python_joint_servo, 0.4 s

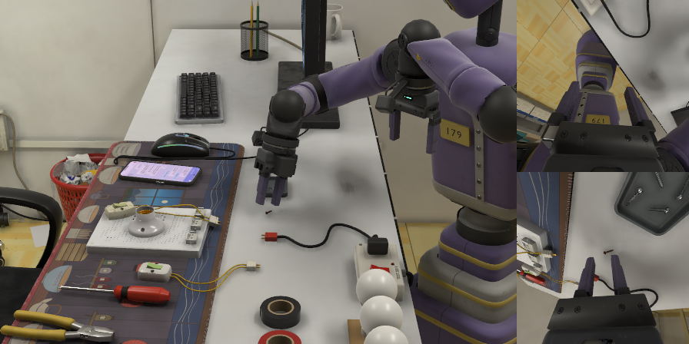R joints 20 62 -8 125 58 -90 -41, 359 -259 31, 32 4 -95, -92 26 -30, 24. L joints 113 12 -71 119 112 -102 112, 243 -22 193, -2 0 -100, 0 -100 0, 68. Torso joints 201. Camera 1357 788 784, -61 -66 -43, -73 68 -1
right.servo_j([0.346, 1.076, -0.147, 2.178, 1.019, -1.573, -0.718])
right.gripper.move(0.024)
left.servo_j([1.969, 0.207, -1.242, 2.085, 1.953, -1.776, 1.954])
left.gripper.move(0.068)
torso.move(0.201)

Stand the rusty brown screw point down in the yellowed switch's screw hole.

right.servo_j([0.646, 1.091, -0.425, 2.042, 1.131, -1.670, -1.508])
